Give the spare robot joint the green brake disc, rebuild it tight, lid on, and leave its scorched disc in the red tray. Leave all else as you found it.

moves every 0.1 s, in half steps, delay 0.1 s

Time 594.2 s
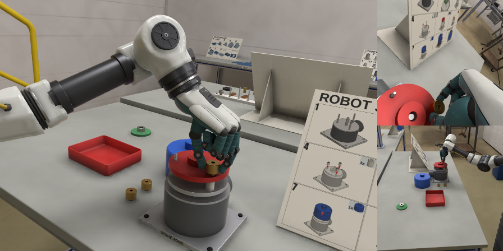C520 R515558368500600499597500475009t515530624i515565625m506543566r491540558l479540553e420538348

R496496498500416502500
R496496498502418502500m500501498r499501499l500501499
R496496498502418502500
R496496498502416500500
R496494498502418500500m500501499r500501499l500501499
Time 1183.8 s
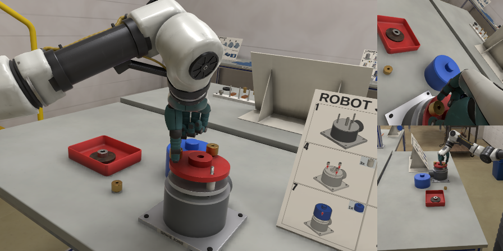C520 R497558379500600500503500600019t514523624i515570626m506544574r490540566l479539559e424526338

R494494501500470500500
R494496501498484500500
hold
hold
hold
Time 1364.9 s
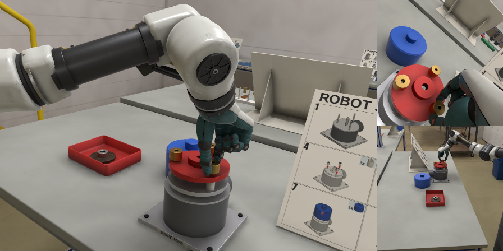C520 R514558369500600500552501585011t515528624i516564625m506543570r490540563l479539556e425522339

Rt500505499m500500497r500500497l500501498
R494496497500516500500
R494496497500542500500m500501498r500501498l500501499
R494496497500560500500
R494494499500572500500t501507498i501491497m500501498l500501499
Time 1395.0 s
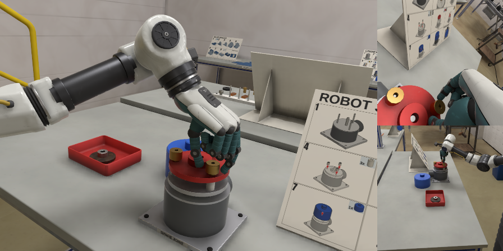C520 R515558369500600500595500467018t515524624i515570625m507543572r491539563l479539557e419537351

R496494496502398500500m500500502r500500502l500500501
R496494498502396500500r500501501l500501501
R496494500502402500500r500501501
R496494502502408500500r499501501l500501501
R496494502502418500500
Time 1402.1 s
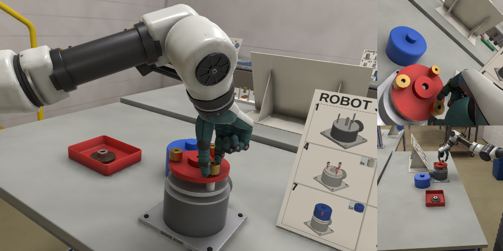C520 R514558368500600500553500585018t515524625i516570626m506544574r490540566l478539559e425522339

Rt500502499i500497499
Rt500506498i500493498m500500499r500500499l501500499
Rt500512497i501488497m500500497r500500497l501500497
Rt501515496i502485496
Rm500500497r500500497
Rm500500497r500500497l500500498
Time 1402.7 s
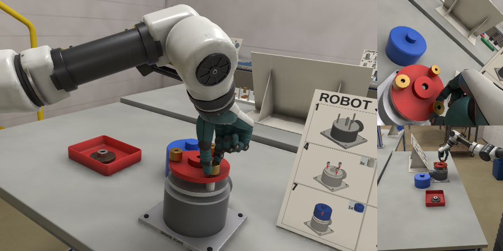C520 R514558369500600500553500585009t515530624i516563625m506544571r490540563l479540557e425522339

Rm500500497l500500498
R494496499500502500500m500500497r500500497l500501498
R494496499500522500500m500500497r500500497l500501498
R496496498498546500500
R494496499500564500500m500500497r500501498l500501498
R496496498500576500500
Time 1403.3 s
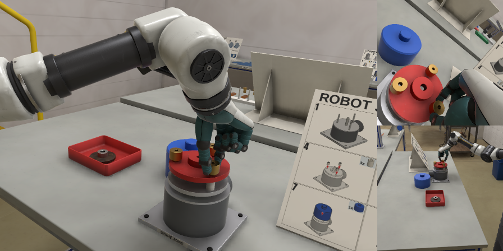C520 R514558369499600499564501577009t515530624i516563625m506544566r490540559l479541553e424526335

R496496498500584500500
R496496500500590500500m500501498r500501499l500501498
R496498500500598500500
R496498498500604500500
R496498498500604500500t503513497r499501499
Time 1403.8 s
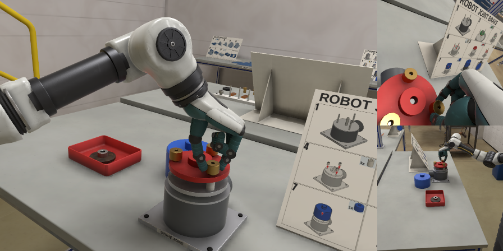C520 R515558369499600500599501514009t514530624i516563625m506545563r490541557l478542551e419536335

R494496499498584500500
R494496499498546500500
hold
Rt506512497i501487496r500501499
Rt506511497i500489496
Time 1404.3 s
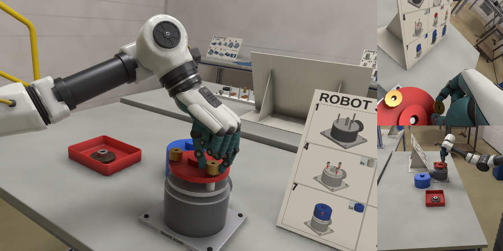C520 R515558368500600501591501459009t512531624i516563625m506545563r490542556l478542550e419537351

R496496498500500500500t506510498i501490497
Ri501490497
hold
Rt505510497
hold
hold
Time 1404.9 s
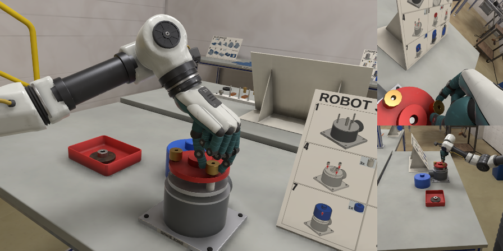C520 R515558368500600501591501459009t514530624i516564625m506545563r490543556l478542550e419537351

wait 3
Rt502505499i500495499
Rt500499500i500501500
Rt500498500i500502500
Rt500496500i500504500
Rt500496500i500504500
hold
Rt501498500m500499505r500498504l500498504
Rt501498500m500499506r500499503l501497504
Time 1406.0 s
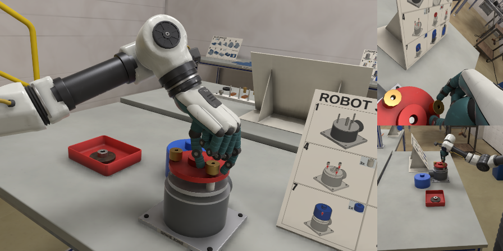C520 R515558368500600501591501459017t514526624i516569626m506545563r490543556l478542550e419537351

Ri499500500m500500506r500498507l500499504
Rm500500506r500499504l500499502
Rm500499505l500500502
Rr500500502
Rm500500502r500500502l501500502
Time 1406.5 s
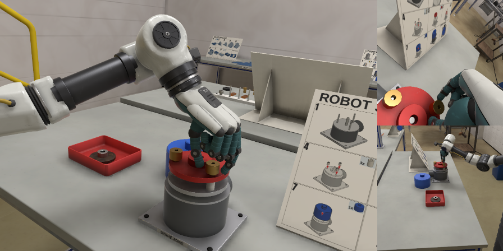C520 R515558368500600501591501459018t515524624i515570626m506544572r490540562l478540555e419536351

Rr500500502
Rr500500502l500500502
Rm500500501r500500502l500500502
hold
R498494500
R498494500498500500500l500500501
hold
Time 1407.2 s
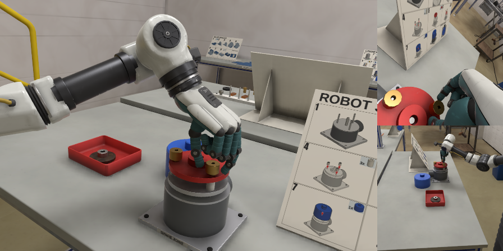C520 R515558368500600501591501459018t515524624i515570626m506543574r490540566l479539559e419536352

hold
hold
R496490496500490500500
R496484496500480500500
R496478496500476498500
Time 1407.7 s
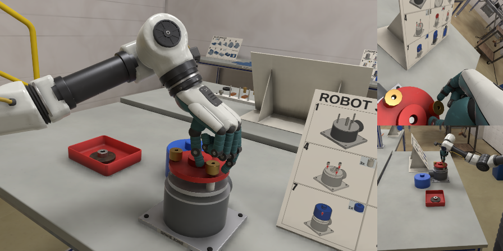C520 R515557368499600500593501463018t515524624i515570626m506543574r490540566l478539560e419536352

R494478499502476498500
R496480500500476500500
R498480500500478500500
R498486500500486500500
hold
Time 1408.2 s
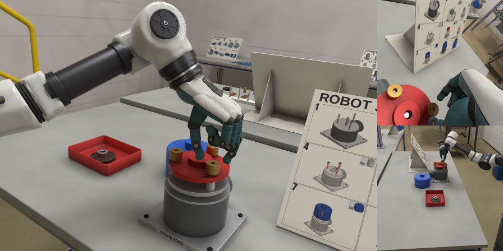C520 R515553368500600500598500482018t515524624i515570626m506543574r490540566l478539560e420536345

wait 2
Rt500496501i500506501m499500504
Rt500485503i500517502m499502521
Rt500473501i503527500m498522542
Rt501470498i506527498m498555545
Rt501478496i506519496m500554528
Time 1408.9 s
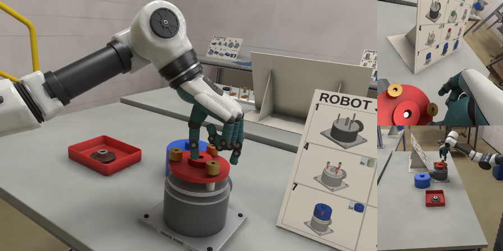C520 R515553368500600500599500483042t514509627i516587627m505546597r490540566l478539560e420536344

Ri506510498m502542508
Rm502518500
hold
hold
hold
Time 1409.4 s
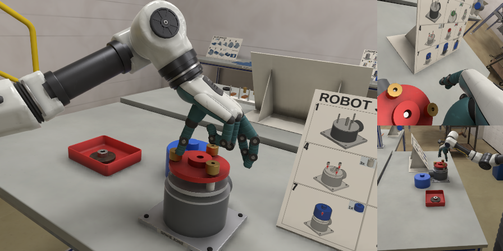C520 R515553368500600500599500483096t515488623i524605625m506606625r490540566l478539560e420536344

R496496500500486500500t500515502i500490501m500491500
R496496498500472500500t500517502i500488501m500488500
R496496496500466500500t500515501i500488500m500489500
R498494498502466500500t500511500i500491500m500488500
R496496500502464500500t500511500i500490500m500488500
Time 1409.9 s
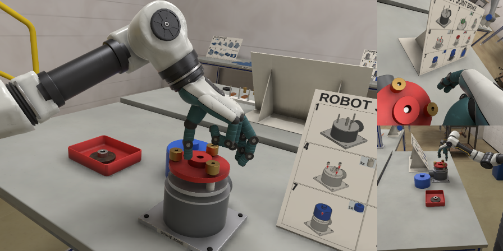C520 R515553368500600499600500501073t516504625i523591626m506594625r490540566l478539560e420535340

R496496500500464500500t500513500i500489500m500488500
R496496500500464500500t500511500i500490500m500488500
R498494500500466500500t500509500i500489500m500488500
R498496498500466500500t500501499i500498499m500498499
R496496500502464500500t500507499i500496499m500496499r500500498l501500498
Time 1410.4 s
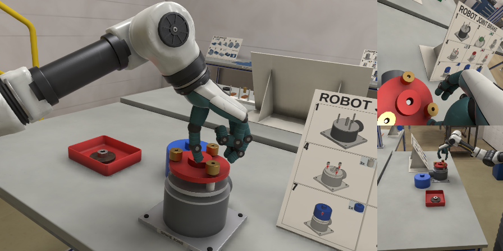C520 R515553368499600499595501531040t515520625i523575626m506575626r490540566l478539560e421532333

R496496500502464500500t500500499r501500500l501500500
R496494498502468500500t500506500i500494500m500495500r500500499l500500499
R496494500500478500500t500499501i500497501m500498501r500500501l500500501
R496494498t500503500i500499500m500499500
Rt499498500
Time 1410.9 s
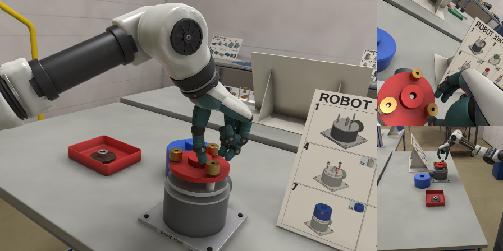C520 R514553368499600500584501554033t515523624i523571625m506572625r490540565l479539559e422529331

hold
hold
R496498498t500499500
R496502498
R496506498
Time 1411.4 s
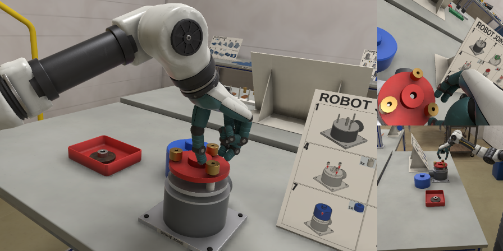C520 R514554368499600500584501554035t515522624i523572625m506571625r490540566l479539559e422529331

R496506498
R494506499
R496504498
R496504498
R496506502
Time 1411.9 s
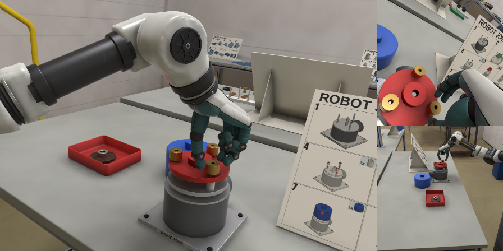C520 R514556368499600499584501554035t515522624i523572625m506571625r490540566l479539559e421530330

R496508502
R496506500
R496502498
hold
R496496498
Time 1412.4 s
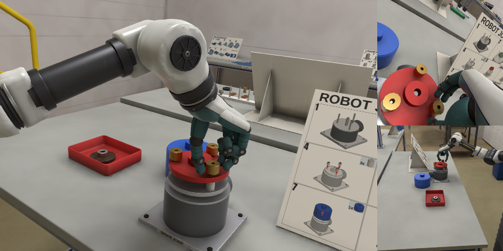C520 R514558368499600500584501554035t515522624i523572625m506571625r490540566l479539559e421531330

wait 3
Rt500505500i500491500m500496500
hold
Ri500496500
Rt500504500i500498500m500496500
Rt500504500i500501500
Rm500496500
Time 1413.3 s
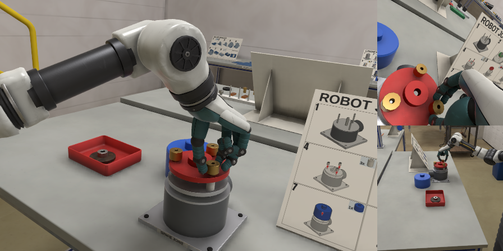C520 R514558368499600500584501554024t515527624i524565625m506567625r490540566l479539559e421531330

Rt500502499i500499500m500501500
Rt501507498i499495499m500498499r500500497l500500498
Rt501509498i499494499m500498499
Rt500506498i500496499r500500497l501500497
Rt500506499i500496499r500500497
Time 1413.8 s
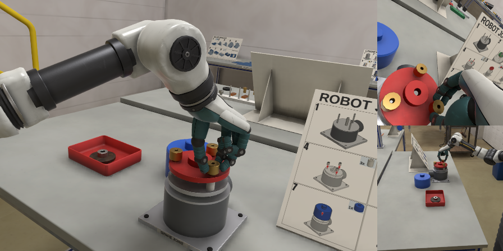C520 R514558368499600500584501554018t515531624i524564625m506563624r490540563l479539557e421531330

Rr500500497l501500498
Ri499495499r500500497l500500498
Rt501507498m500498500r500500497l500500498
hold
Rr500501497l500501498
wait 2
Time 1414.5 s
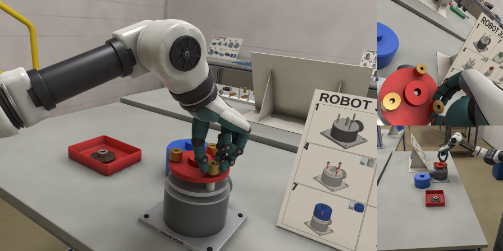C520 R514558368499600500584501554018t515531624i524564625m506563625r490541558l479540553e421531330

Rt501513496i499492498m500496498r499502499l500501499
Rt502521493i498489496m500492496
Rt502521493i498488497l500501499
Rm500493497r500501499
hold
Ri498489496
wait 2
R496496500500512500500
R496496500500522500500
R496496500500528498500
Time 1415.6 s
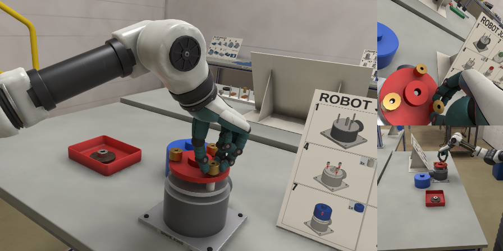C520 R514558368499600500586501552016t515532624i524563625m506562624r490543556l478542551e421531330

R496498500500526498500
R498498500500526500500
R498498500500528500500t506520493
R498498500500528500500t508523492i498488496m500491497
R498498500500528500500t509526490i498487495m499489496
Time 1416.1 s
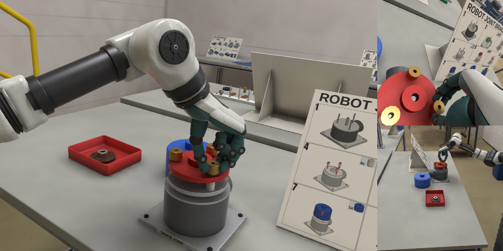C520 R514558369499600500595500531016t512532624i524562625m506562624r490543556l478542551e420534332

R498498500500528500500t509529488i497485494m499488495
R496498500500526500500t510529488
R496498500500516500500i497486495
R496498500500508500500
hold
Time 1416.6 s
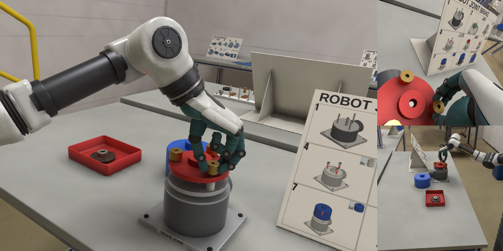C520 R515558368500600500599500510015t511532623i524562625m505561624r490543556l478542551e419536335

hold
R498498500498510500500
R498498500500520500500t512529488i497485494
R498498500500526500500
R498498500500528500500
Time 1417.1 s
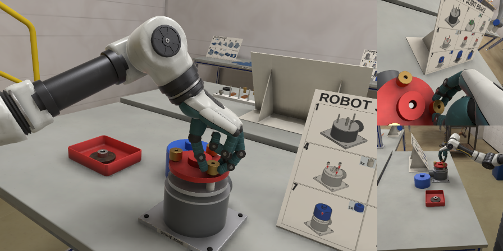C520 R515558368500600500600500503014t511532623i524562625m505561624r490543556l478542551e419537337

R498498500500528500500
R498496500500528500500
R498496500500528500500
R498498500498528500500t513529487
R498498500498528500500
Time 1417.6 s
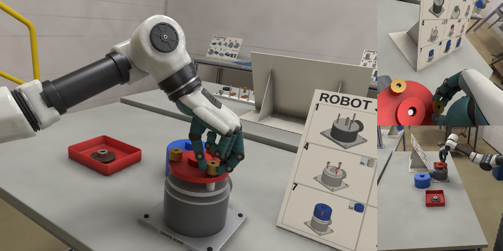C520 R515558368499600501598501481015t512532624i523562625m505561624r490543556l478542551e419537344

R498498500500526500500
R498498500500516498500
R498498500500508498500
Rt515529487
hold
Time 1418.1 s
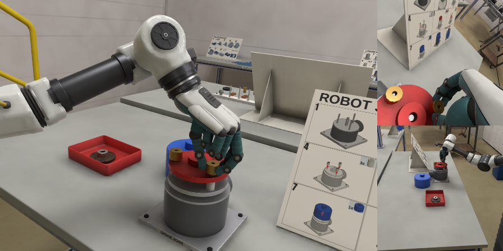C520 R515558368500600500594500466015t511532623i523562625m505561624r490543556l478542551e419537349

hold
R498496500500500500500
hold
hold
hold
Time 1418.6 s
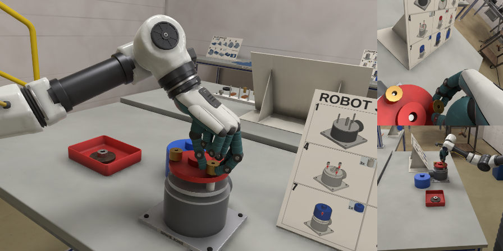C520 R515558368500600500594500466015t512532623i523562625m505561624r490543556l478542551e419537349

Rt510518494i498490497m500493497
Rt502503500i500498500m500499500
Rt500498500i500502500m500502500
Rt500497500i500504500m500504500
Rt502492500i500508500m500508500r500499501l500499501
Rt503492500i500508500m500508501r500500503l500498504
Rt503494500i500504500m500505501r500499504l500499503
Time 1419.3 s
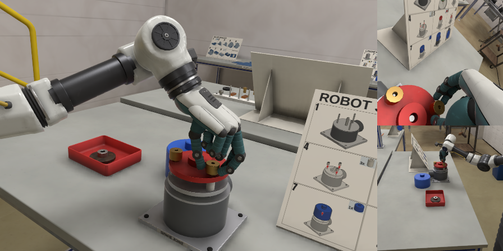C520 R515559368500600500594500466027t512526624i524568625m506568624r490542557l478541552e419537350

Rt502498500i500501500m501502501r500498507l501498503
Rl501498503
Rr500499505
Rt501501500r500500502l500500502
Rr500500502l500500502
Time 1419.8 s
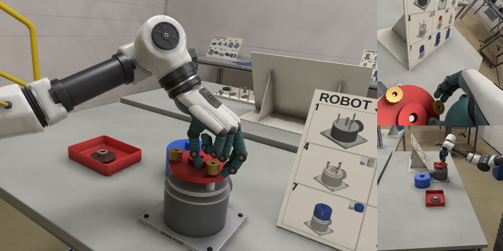C520 R515558368500600500594500465034t515522624i524570625m507571625r490540565l479538557e419537349

R496496500500492500500
R496496500500468500500l500500501
R496496500500444500500l500501501
R496496498500432500500
R496496498500430500500
R496494500502430500500
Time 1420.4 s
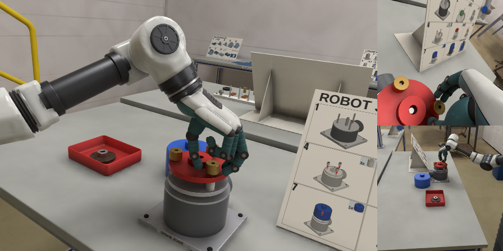C520 R515559368499600499600501496033t515523624i524570625m507571625r490540566l478539559e419537340

R498494502502430500500
R498494500502428500500
R498496498502440500500
R498494498502464498500
R496494500
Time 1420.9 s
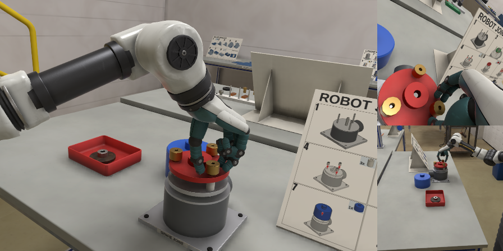C520 R514559369499600499586501552033t515523624i524570625m507571625r490540566l478539560e421531331

hold
hold
Rt500502500i500497500m500496500
Rt500504501i500496500m500495500
Ri500496500m500495500
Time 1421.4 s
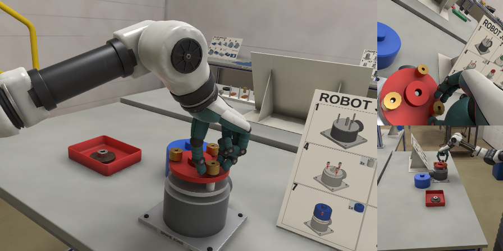C520 R514558369500600500583500556031t515523624i524569625m507569625r490540566l478539560e421530330

Rt500504500i500496500m500495500
Rt500505500i500496500
Rt500505499i500499500m500498499r500500499
Rt500509498i500498499m500497498r500500497l501500498
Rt500510497i499498499m500497498
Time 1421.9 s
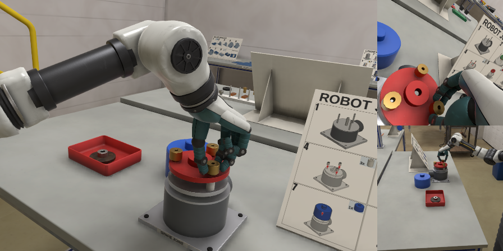C520 R514558369500600500583500556021t515528625i524564625m506563625r490540566l478539559e421530330

Rt500507498r500500497l501500497
Rt501508498r500500497
Rt501509497i500497499m499497499r500500497l501500497
Rr500500497
Rt501510497i500497499m500496499r500500497l500500498
Rl500500498
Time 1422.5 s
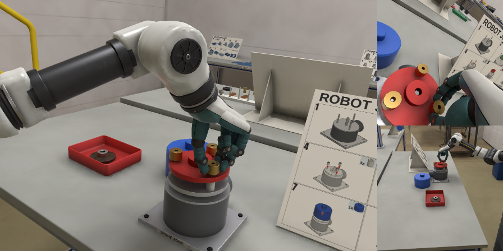C520 R514559369500600500583500556018t515529624i523563624m506562624r490540560l480539555e421530330

Rr500501497l500500498
Rl500501498
hold
Rr499501499
Rt502517496i499494499m499494498r499502500l500501500
Rt503528490i498489497m499489495
Rt504533486i498486495m499486494
Rt504534485i498485494m499485493r500501499l500501499
Ri498484494
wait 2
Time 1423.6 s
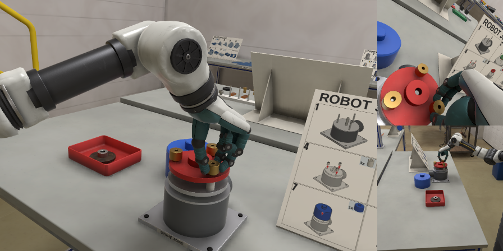C520 R514559368500600500583500556015t514531624i523562624m505560624r490543556l478542551e421530330

R496496500500510500500
R496496500500522500500
R498496500500528500500
R498496500500528500500
R498496498500528500500
R498496498500528500500
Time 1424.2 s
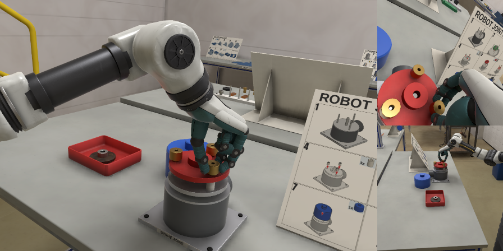C520 R514559369500600500590500543015t512531624i523561624m505561624r490543556l478542551e420532330

R498496498500528500500t509533485i498486495m501485493
R498496498500528500500
R498496498500530500500t512533485
R498496498500530500500
R498498498498530500500
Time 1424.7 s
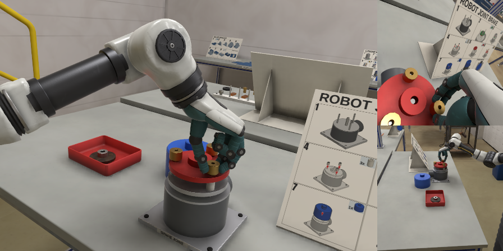C520 R515559369500600501598500521015t509531623i524560624m507562625r490543556l478542551e419535333

R498498498498528500500t514534485i497488495m498482492
R496498498498528500500
R496496496500530500500
R496496496500530500500
R496496496500528500500
